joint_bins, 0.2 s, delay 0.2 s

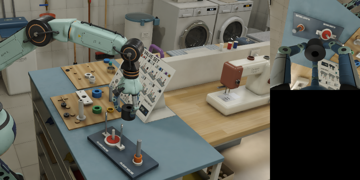R joints 40 42 53 4 80 -130, 487 -407 220, 0 0 -100, 1 100 0, 51, tips 0 -32 146, 29 17 146, -29 17 146. Torso joints 300. Base. Camera -3 -1369 902, 41 77 -48, 90 -44 6

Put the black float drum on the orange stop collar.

128 127 130 128 127 128 64 128 128 128 128 128 128 128 128 128 128 129 106 128
